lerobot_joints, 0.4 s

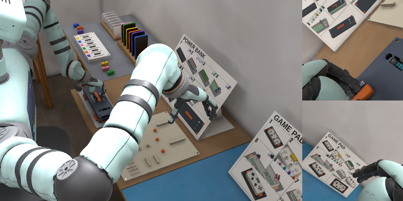R joints 112 80 -77 110 -120 95 -152, 478 -222 489, 0 0 -100, 100 0 0, 81, tips 13 -10 103, 18 89 104, 3 89 105. L joints 60 96 -121 119 -11 -41 144, 307 456 51, 3 -1 -100, -98 -21 -2, 9, tips 13 -27 104, 20 -49 105, 5 -49 105. Torso joints 313. Base. Camera 217 -818 1064, 20 75 -63, 97 -24 2
{"right_j1.pos": 111.9, "right_j2.pos": 79.8, "right_j3.pos": -76.7, "right_j4.pos": 110.1, "right_j5.pos": -119.6, "right_j6.pos": 95.0, "right_j7.pos": -151.6, "right_grip.pos": 100, "right_thumb_x.pos": 12.6, "right_thumb_y.pos": -10.3, "right_thumb_z.pos": 103.3, "right_index_x.pos": 17.8, "right_index_y.pos": 89.0, "right_index_z.pos": 104.3, "right_middle_x.pos": 3.4, "right_middle_y.pos": 89.5, "right_middle_z.pos": 105.3, "left_j1.pos": 60.2, "left_j2.pos": 96.1, "left_j3.pos": -121.0, "left_j4.pos": 118.9, "left_j5.pos": -10.6, "left_j6.pos": -41.1, "left_j7.pos": 143.9, "left_grip.pos": 11, "left_thumb_x.pos": 12.6, "left_thumb_y.pos": -27.2, "left_thumb_z.pos": 103.9, "left_index_x.pos": 19.8, "left_index_y.pos": -48.7, "left_index_z.pos": 105.2, "left_middle_x.pos": 4.8, "left_middle_y.pos": -48.8, "left_middle_z.pos": 105.0, "t1.pos": 313.2, "forward.pos": 0.0, "left.pos": 0.0, "turn_left.pos": 0.0}

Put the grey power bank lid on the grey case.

{"right_j1.pos": 111.8, "right_j2.pos": 79.8, "right_j3.pos": -76.8, "right_j4.pos": 110.1, "right_j5.pos": -119.6, "right_j6.pos": 95.0, "right_j7.pos": -151.6, "right_grip.pos": 100, "right_thumb_x.pos": 12.6, "right_thumb_y.pos": -10.2, "right_thumb_z.pos": 103.3, "right_index_x.pos": 17.8, "right_index_y.pos": 89.0, "right_index_z.pos": 104.3, "right_middle_x.pos": 3.4, "right_middle_y.pos": 89.5, "right_middle_z.pos": 105.3, "left_j1.pos": 59.4, "left_j2.pos": 95.1, "left_j3.pos": -120.7, "left_j4.pos": 118.1, "left_j5.pos": -10.9, "left_j6.pos": -41.5, "left_j7.pos": 144.8, "left_grip.pos": 0, "left_thumb_x.pos": 14.0, "left_thumb_y.pos": -42.4, "left_thumb_z.pos": 98.4, "left_index_x.pos": 18.2, "left_index_y.pos": -40.9, "left_index_z.pos": 102.2, "left_middle_x.pos": 4.9, "left_middle_y.pos": -41.8, "left_middle_z.pos": 102.0, "t1.pos": 313.3, "forward.pos": -0.1, "left.pos": 0.0, "turn_left.pos": 0.0}
